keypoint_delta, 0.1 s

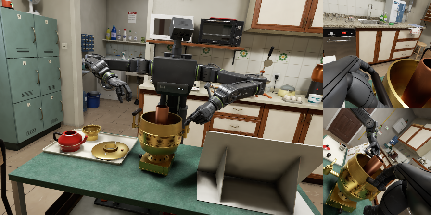R -153 249 919, 31 93 -20, 77 -37 -52, 38, tips 13 14 104, 20 65 105, 6 65 105, -8 34 55, -18 33 50. L 135 276 780, -70 68 22, 27 -2 96, 51, tips 11 5 105, 12 -79 106, 5 -38 52, -8 -36 47, -18 -35 42. Base. Camera 532, 2 29 96, 100 -8 0

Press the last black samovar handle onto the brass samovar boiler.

R491491502472511518508496477t500484500i500516500m500516500r500500500l500500500 L501501499501499505498499496t500501500i500499500m500500500r500501500l500500500 B500500500
